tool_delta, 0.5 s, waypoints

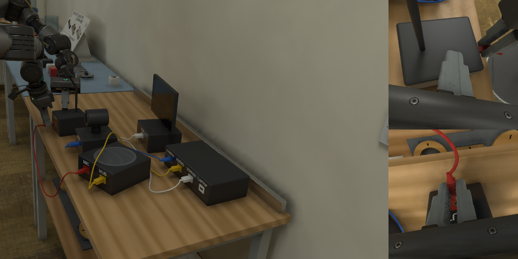R -483 588 1349, 18 97 14, -59 0 81, 10. L -437 544 1417, 18 66 -73, -97 1 -24, 0. Base. Camera 635, 4 38 92, 99 -12 0

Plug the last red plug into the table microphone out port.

R497496500500500500490 L495501503500499499501 B500500500
